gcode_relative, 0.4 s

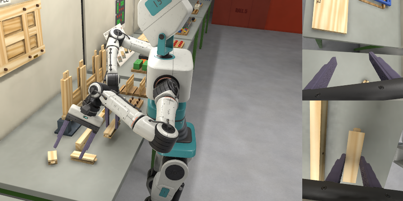R 313 57 76, 0 1 -100, -99 17 0, 39. L 402 487 215, 39 28 -87, 91 2 42, 92. Base. Camera 63 1458 939, 4 -89 -45, -100 -7 6

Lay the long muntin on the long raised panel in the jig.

T1 G91 G1 X-1.9 Y0.4 Z0.5 A0.0 B0.0 C0.0 S0.3
